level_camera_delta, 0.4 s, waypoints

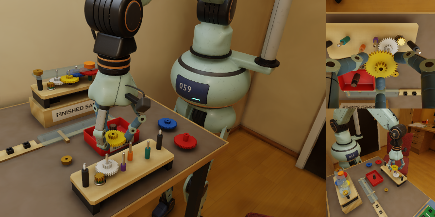R -77 323 456, -1 100 0, -97 -1 -24, 48, tips 0 -32 146, 28 17 146, -27 16 146. Base. Camera 452, 5 48 88, 100 -10 0

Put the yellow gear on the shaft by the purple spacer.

R525513491500500499485t500512496i484491494m515491494 B500500500
